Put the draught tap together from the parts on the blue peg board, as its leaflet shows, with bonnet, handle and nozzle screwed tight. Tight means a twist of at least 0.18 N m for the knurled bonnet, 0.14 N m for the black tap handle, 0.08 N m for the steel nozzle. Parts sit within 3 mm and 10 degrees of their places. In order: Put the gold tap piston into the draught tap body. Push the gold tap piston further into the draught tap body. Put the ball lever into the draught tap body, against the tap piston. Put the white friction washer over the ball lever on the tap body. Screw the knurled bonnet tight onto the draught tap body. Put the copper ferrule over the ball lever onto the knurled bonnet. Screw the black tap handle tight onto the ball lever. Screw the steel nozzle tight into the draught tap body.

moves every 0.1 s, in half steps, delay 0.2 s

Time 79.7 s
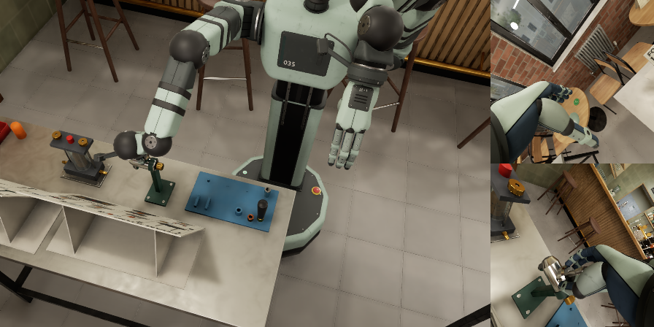C555 R434735417501600499500501600026t509520604i521559605m505560605r492536547e472654437 L546643364500600500527500596081t513510603i518411604m503411605r489410602e594612440

R503498503500516500500t509526490
R503498503498516501500
R503498503500500500500
hold
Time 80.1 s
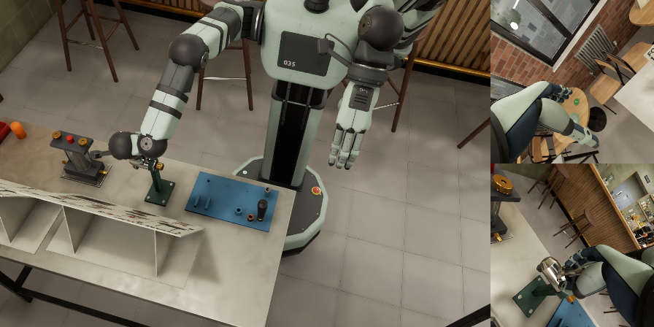C555 R434735417501600499511500599026t509520604i521559605m505560605r492536547e471657436 L546643363500600500527500596081t513510603i518411604m503411605r489410602e594612440

Rt510526490i497487496
hold
hold
R503496503t509524492i497488496m500487495
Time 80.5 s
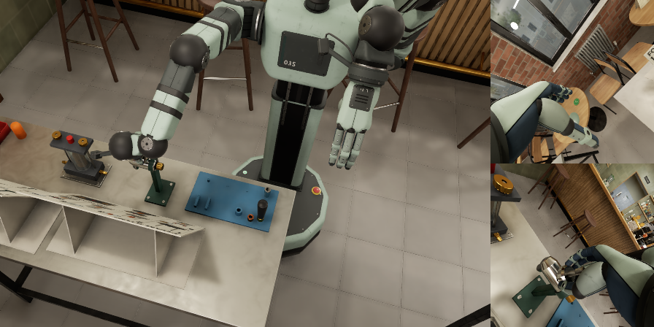C555 R434735417502600500510500600026t511520604i521559605m505560605r492536547e471657436 L546643364500600500527500596081t513510603i518411604m503411605r489410602e594612440

Rt504511498i498495499m500494498
R503496503t499500500i501500500m499500500
Rt500499500i500501500m500501500
hold
Rt501500500i499501500
Rt501499500i500501500m500501500
